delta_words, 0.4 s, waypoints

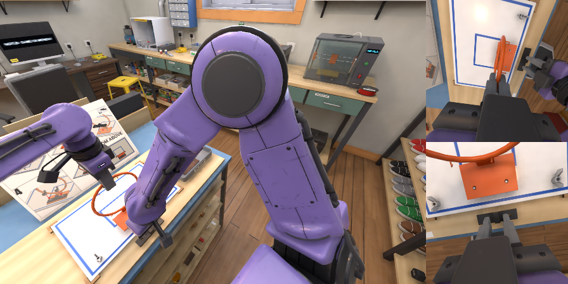R -203 546 242, -24 96 16, 56 0 83, 27. L -305 410 301, 1 100 0, 83 -1 -55, 8. Base. Camera 605, 0 64 77, 100 0 0

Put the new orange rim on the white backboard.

R right 0 L down 11 close 8 B500500500
